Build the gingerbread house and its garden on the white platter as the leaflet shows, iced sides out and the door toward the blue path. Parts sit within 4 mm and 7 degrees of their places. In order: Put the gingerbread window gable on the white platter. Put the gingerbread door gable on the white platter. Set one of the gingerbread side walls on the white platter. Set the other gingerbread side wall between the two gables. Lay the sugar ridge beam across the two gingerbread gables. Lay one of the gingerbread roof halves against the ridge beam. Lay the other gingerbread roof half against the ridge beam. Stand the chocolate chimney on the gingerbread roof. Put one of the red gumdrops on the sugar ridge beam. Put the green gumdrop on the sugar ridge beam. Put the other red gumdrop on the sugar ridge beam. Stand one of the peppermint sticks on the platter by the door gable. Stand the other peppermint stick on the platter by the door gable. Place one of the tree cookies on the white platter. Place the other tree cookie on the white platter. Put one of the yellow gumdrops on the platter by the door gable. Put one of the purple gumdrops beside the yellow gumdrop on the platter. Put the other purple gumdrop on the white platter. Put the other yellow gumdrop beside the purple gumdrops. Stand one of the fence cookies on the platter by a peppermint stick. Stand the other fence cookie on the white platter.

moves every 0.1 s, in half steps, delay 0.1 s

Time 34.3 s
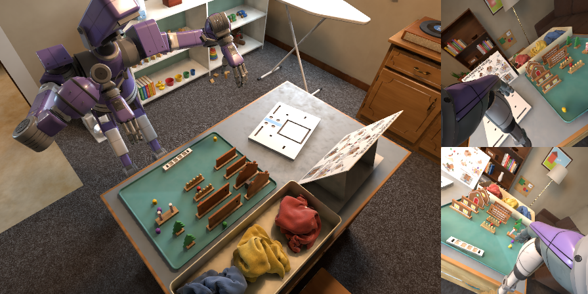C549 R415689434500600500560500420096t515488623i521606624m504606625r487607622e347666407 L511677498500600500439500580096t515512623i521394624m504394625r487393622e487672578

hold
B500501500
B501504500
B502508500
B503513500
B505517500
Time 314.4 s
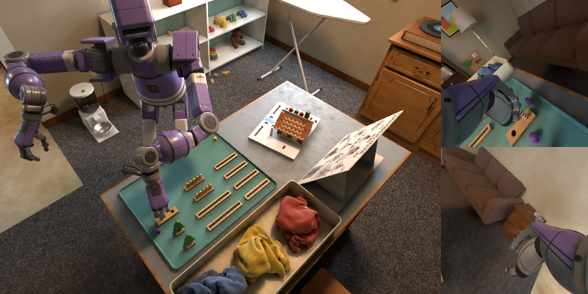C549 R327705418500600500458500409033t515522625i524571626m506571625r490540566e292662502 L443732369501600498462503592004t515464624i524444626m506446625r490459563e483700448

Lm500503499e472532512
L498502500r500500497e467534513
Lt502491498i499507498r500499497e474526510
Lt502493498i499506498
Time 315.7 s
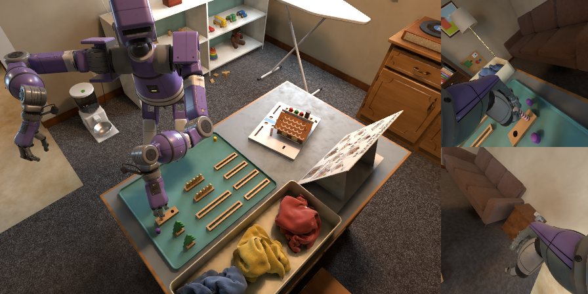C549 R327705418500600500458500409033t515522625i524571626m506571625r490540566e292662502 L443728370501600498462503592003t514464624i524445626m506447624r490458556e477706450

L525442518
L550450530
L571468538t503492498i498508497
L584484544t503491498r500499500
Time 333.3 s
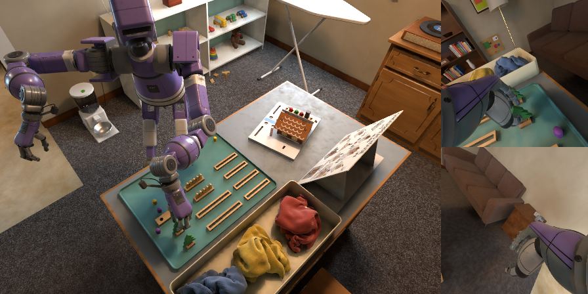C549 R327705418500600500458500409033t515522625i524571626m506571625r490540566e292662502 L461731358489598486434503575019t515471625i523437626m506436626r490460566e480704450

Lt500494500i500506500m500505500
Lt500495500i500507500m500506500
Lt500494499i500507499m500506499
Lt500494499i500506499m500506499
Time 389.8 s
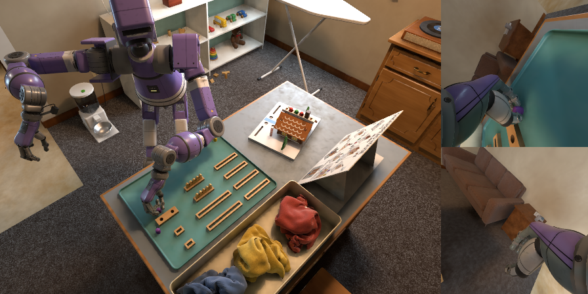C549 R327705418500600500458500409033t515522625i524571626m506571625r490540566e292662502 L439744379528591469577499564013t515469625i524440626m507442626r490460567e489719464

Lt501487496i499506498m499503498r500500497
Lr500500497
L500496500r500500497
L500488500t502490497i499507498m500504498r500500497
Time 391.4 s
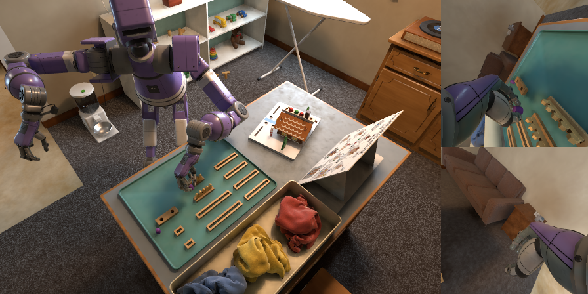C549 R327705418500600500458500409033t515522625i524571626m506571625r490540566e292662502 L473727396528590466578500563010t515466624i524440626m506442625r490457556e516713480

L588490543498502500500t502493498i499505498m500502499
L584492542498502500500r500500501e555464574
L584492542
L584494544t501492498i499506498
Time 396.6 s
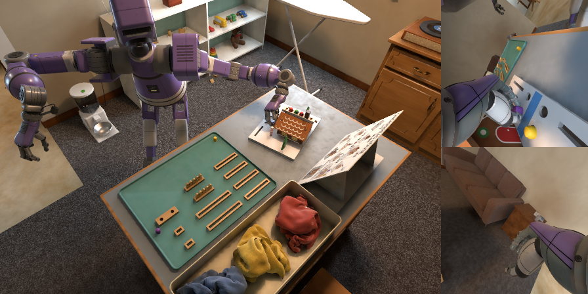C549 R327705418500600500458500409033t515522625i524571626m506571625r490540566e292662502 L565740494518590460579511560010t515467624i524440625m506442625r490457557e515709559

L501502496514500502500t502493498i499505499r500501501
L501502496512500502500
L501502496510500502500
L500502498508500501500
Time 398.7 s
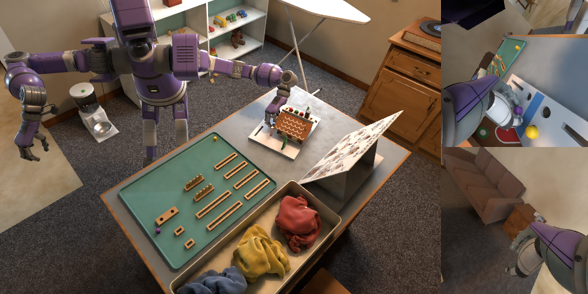C549 R327705418500600500458500409033t515522625i524571626m506571625r490540566e292662502 L565741494516594471579505561024t515473625i524433625m507435625r490459559e519706557

Li500499500r500501505
Li500502500
Li500503500
hold
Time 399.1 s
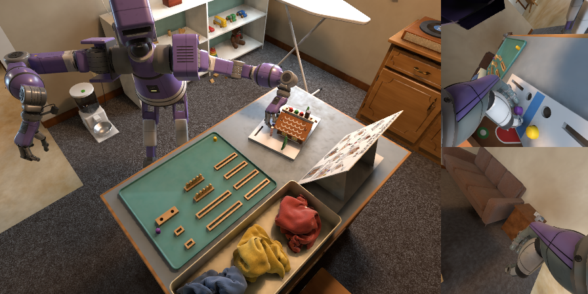C549 R327705418500600500458500409033t515522625i524571626m506571625r490540566e292662502 L565741493516594470579505561026t515473625i524432625m507433626r490460565e519706557

hold
L495490503
L489478504
L477460502
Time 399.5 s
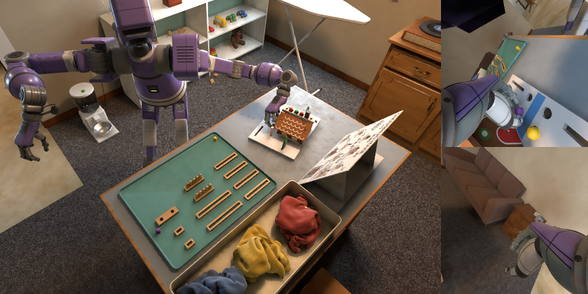C549 R327705418500600500458500409033t515522625i524571626m506571625r490540566e292662502 L565740494516594471579505561025t515473625i524433625m507433626r490460566e519706558

L464446496
L444446481
L429458464
L424468445
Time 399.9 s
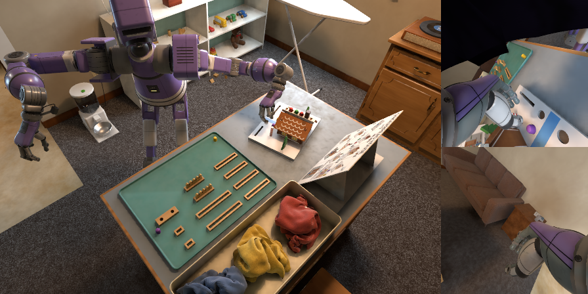C549 R327705418500600500458500409033t515522625i524571626m506571625r490540566e292662502 L555729491517594471579505561025t515473625i524433625m507433626r490460566e516705561

L428478430
L442492420
L453504413
L460510408500500500500
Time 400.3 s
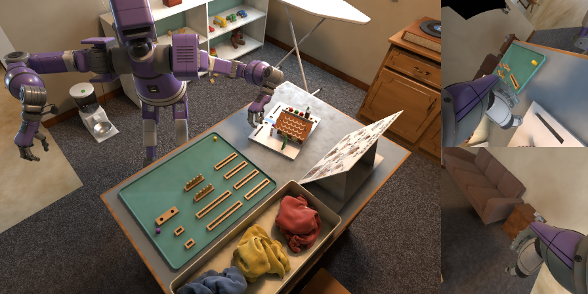C549 R327705418500600500458500409033t515522625i524571626m506571625r490540566e292662502 L541726476517594471579505561025t515473625i524433625m507433626r490460566e516707559

L461514404
L463516405
L461516402
L457514404
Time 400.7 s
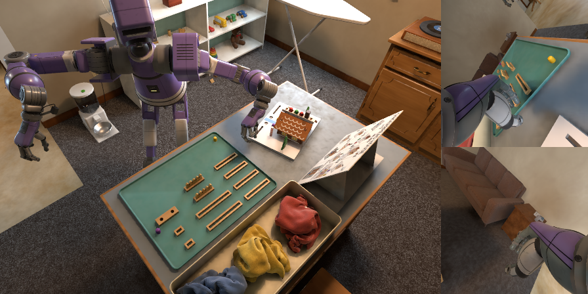C549 R327705418500600500458500409033t515522625i524571626m506571625r490540566e292662502 L533729456517594472579504561025t515473625i524433625m507433626r490460566e524707549

L453512405
L451508413500500502500
L445504416
L440500419500498500500
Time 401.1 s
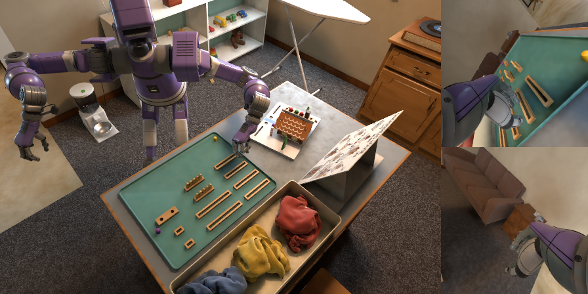C549 R327705418500600500458500409033t515522625i524571626m506571625r490540566e292662502 L523731437516595472579504561025t515473625i524433625m507433626r490460566e531704535

L434496420500498500500
L429492424
L429488428502500502500
L436488435502498502500e507478418
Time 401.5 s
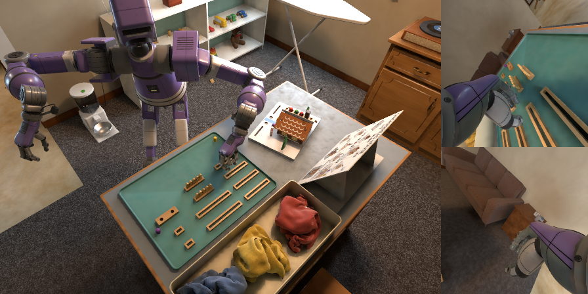C549 R327705418500600500458500409033t515522625i524571626m506571625r490540566e292662502 L508730421516595474579504562025t515473625i524433625m507433626r490460566e538695519

L439488437
L433490436502498502500
L430490432502498502500
L425494427504498503500
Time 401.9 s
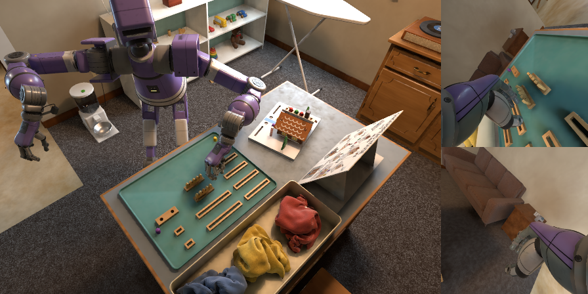C549 R327704418500600500458500409033t515522625i524571626m506571625r490540566e292662502 L494728408515596476578503563025t515473625i524433625m507433626r490460566e536696501

L425496425504498503500
L425496425504498503500
L424496429504498503500
L422498431504496503500
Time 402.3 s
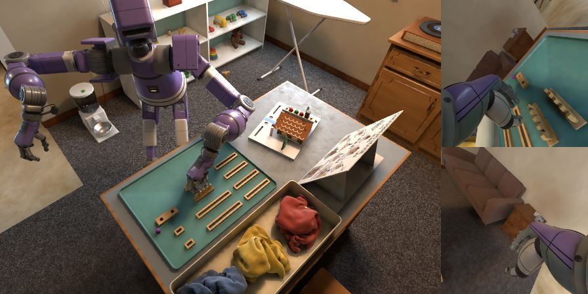C549 R327705418500600500458500409033t515522625i524571626m506571625r490540566e292662502 L478727392514597480577502564025t515473625i524433625m507433626r490460566e523705480

L424502431504496503500
L426504431506496503500
L428504432506496503500
L424506429506496503500
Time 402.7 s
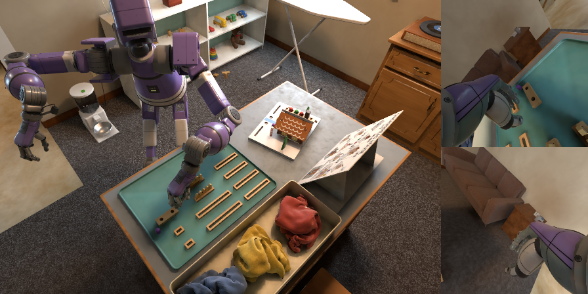C549 R327705418500600500458500409033t515522625i524571626m506571625r490540566e292662502 L462727377512598485575501566025t515473625i524433625m507433626r490460566e507705463

L426508431505496505500
L431514436
L439524439504498503500
L453536454
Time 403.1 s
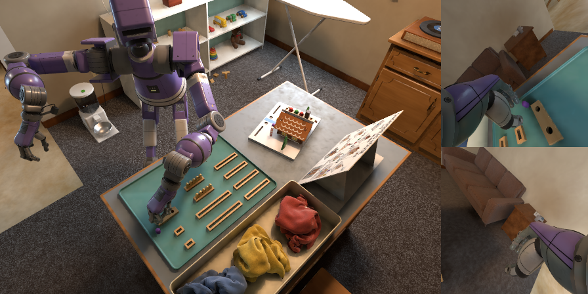C549 R327705418500600500458500409033t515522625i524571626m506571625r490540566e292662502 L446729363510599489573500568025t515473625i524433625m507433626r490460566e490700450

L472544471500498502500
L488540486
L495528493
L498514498
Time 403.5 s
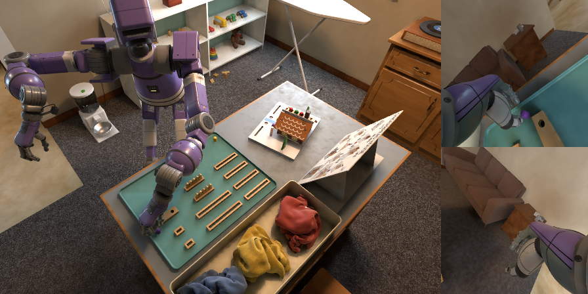C549 R327705418500600500458500409033t515522625i524571626m506571625r490540566e292662502 L440737358510599491573500569025t515473625i524433625m507433626r490460566e479697446

hold
L502502500
hold
hold
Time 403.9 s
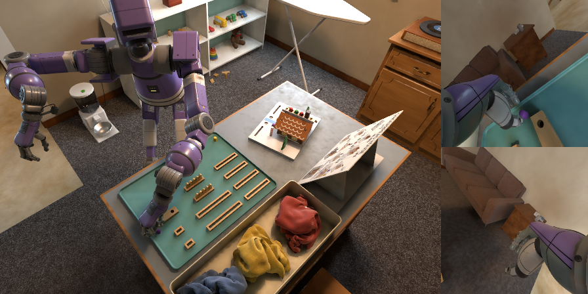C549 R327705418500600500458500409033t515522625i524571626m506571625r490540566e292662502 L440738358509599490573500569025t515473625i524433625m507433626r490460566e479698446

hold
L500504500
L502510500
L504516501
L506520501
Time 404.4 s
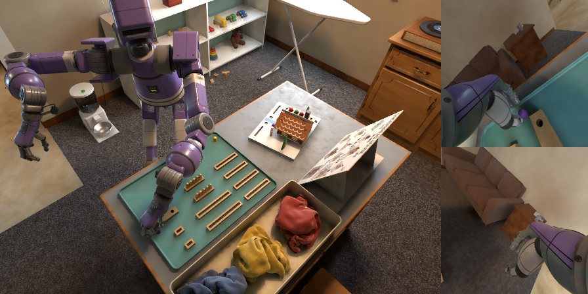C549 R327705418500600500458500409033t515522625i524571626m506571625r490540566e292662502 L441740358509599490573500569025t515473625i524433625m507433626r490460566e479698446

L504522501
L502520500
L500512500
L500506500
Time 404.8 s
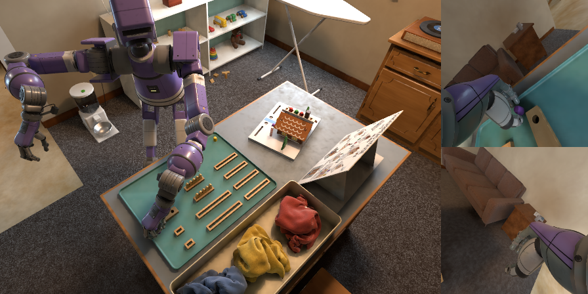C549 R327705418500600500458500409033t515522625i524571626m506571625r490540566e292662502 L441744358509599490573500569025t515473625i524433625m507433626r490460566e478700447

L500504500
hold
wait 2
Lt500494500i500505500m500506500
hold
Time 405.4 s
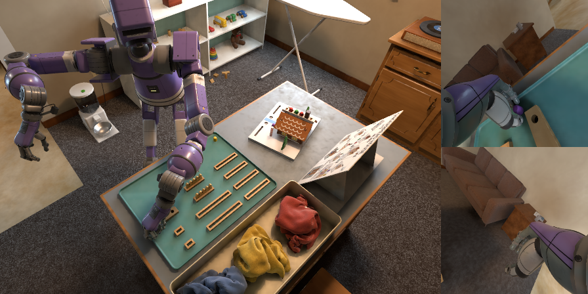C549 R327705418500600500458500409033t515522625i524571626m506571625r490540566e292662502 L441744358509599490573500569025t515473625i524433625m507433626r490460566e478700447

Lt500494500i500505500m500506500
Lt500494500i500505500m500506500
Lt500497500i500505500m500506500
Lt500500499i500500499m500506500
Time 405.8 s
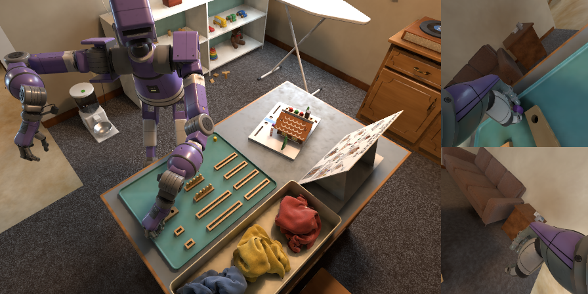C549 R327705418500600500458500409033t515522625i524571626m506571625r490540566e292662502 L441744358509599490573500569013t515467625i524438626m507440626r490460566e478700447

Lt500496499i499503499m500502499
Lt501490497i499504499m499502498r500500499
Lt501488497i499505499r500500497
Lm499503498
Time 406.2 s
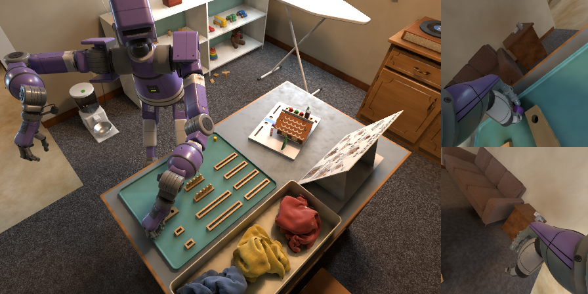C549 R327705418500600500458500409033t515522625i524571626m506571625r490540566e292662502 L441744358509599490573500569011t515467625i524439626m507443626r490460566e478700447

Lm500503499r500500497
L500496500i499506498r500500497
L500488500i499507498
L502472500r500500497
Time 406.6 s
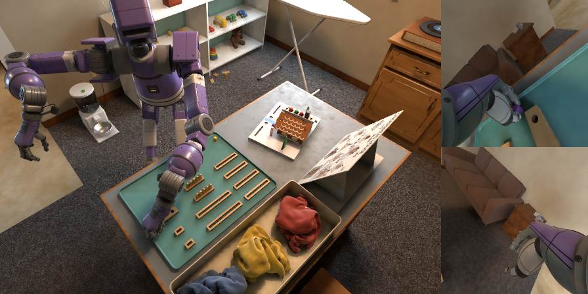C549 R327705418500600500458500409033t515522625i524571626m506571625r490540566e292662502 L441744358509599490573500569009t514465624i524439626m506444625r490460562e478700447

L506456503r500499497
L520448515500498500500t502490497
L544450531500496502500r500499498
L563466547502496502500t502489497m500503498r500499498
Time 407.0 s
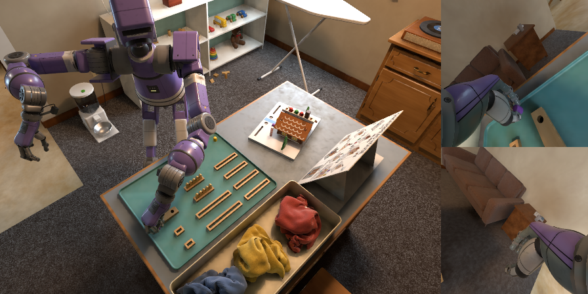C549 R327705418500600500458500409033t515522625i524571626m506571625r490540566e292662502 L443736359510599490572500569009t514465624i524439626m506444625r490459558e482699447

L572480554504496503500i498508498m500504498
L576488555503494505500t502489497r500499499
L580490558503494505500r500499499
L582492558503494505500
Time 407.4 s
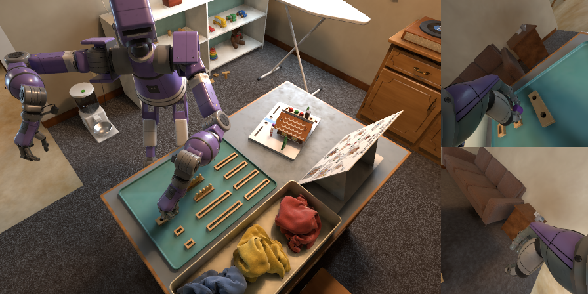C549 R327705418500600500458500409033t515522625i524571626m506571625r490540566e292663502 L457730369508599491570501572009t514465625i524439626m506444625r490458556e497704455

L580492558505494505500
L578490557504492503500
L581488560504492503500
L579490560504492503500
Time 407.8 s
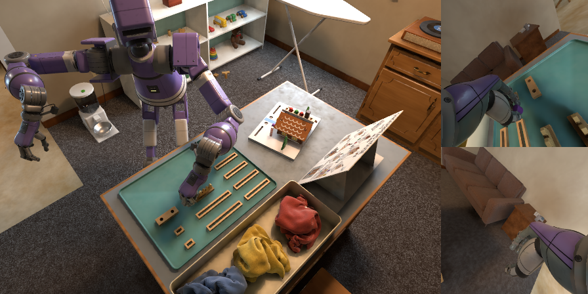C549 R327705418500600500458500409033t515522625i524571626m506571625r490540566e292663502 L472728380505600493567502574009t514465625i524439626m506444625r490457555e512706467

L580490558502492502500
L580492558500490502500
L578492557500490502500
L578492557498490500500
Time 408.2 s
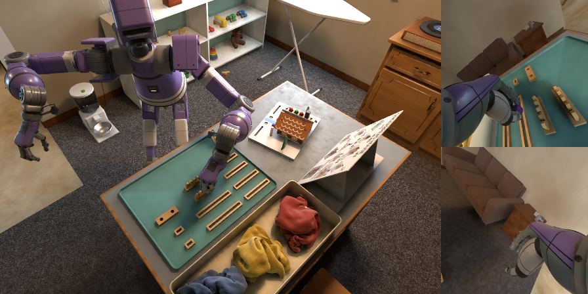C549 R327705418500600500458500409033t515522625i524571626m506571625r490540566e292663502 L491726394504600493561503579009t514465625i524439626m506444625r490457555e524704481

L582492558498488500500
L580494558498486500500
L582494558498486498500
L579496560496488497500
